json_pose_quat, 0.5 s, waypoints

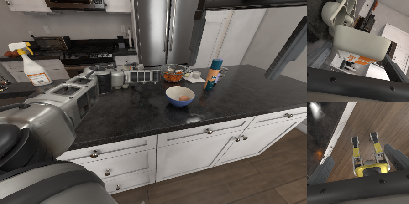R 339 36 298, 0 0 -100, 0 -100 0, 110. L 586 530 94, 10 98 -19, -16 20 97, 110. Camera 113 47 353, 67 43 -60, 54 -84 0
{"right": {"position": [0.339, 0.036, 0.298], "rotation": [0.000, -1.000, 0.000, 0.000], "gripper": 0.110}, "left": {"position": [0.586, 0.530, 0.094], "rotation": [0.090, -0.033, 0.769, 0.632], "gripper": 0.110}}

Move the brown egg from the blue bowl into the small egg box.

{"left": {"position": [0.608, 0.489, 0.104], "rotation": [0.092, -0.034, 0.770, 0.630], "gripper": 0.106}}
